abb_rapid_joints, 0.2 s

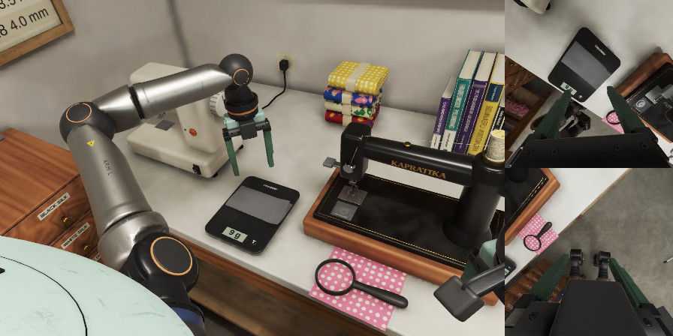R joints 107 -1 -68 70 99 -115 76, 409 37 1030, 0 0 -100, 0 -100 0, 80. L joints 45 118 -46 100 114 -90 -100, 247 550 916, 0 -8 -100, 100 0 0, 70. Torso joints 214. Camera 178 -86 1468, 8 75 -66, 97 -22 -14
T_ROB_R: MoveAbsJ [106.9,-1.3,-68.2,69.6,99.4,-115.4,76.3], vmax, fine, tool0;
T_ROB_R: g_MoveTo 80.0;
T_ROB_L: MoveAbsJ [45.0,118.2,-45.7,100.2,113.9,-90.3,-100.0], vmax, fine, tool0;
T_ROB_L: g_MoveTo 70.4;
Set_torso [214.0];

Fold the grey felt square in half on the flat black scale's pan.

Stop;
